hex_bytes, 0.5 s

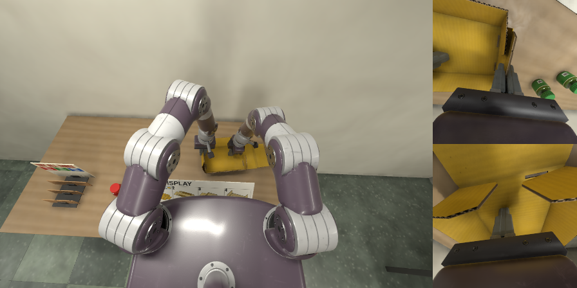R 81 897 466, -26 97 -2, 9 0 -100, 0. L -69 815 432, -16 99 -2, -98 -16 -10, 7. Base. Camera 915, 0 86 51, 100 0 0

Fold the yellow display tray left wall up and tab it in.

800800800800800800FFF80B7927EF7C780E800ED3800800800
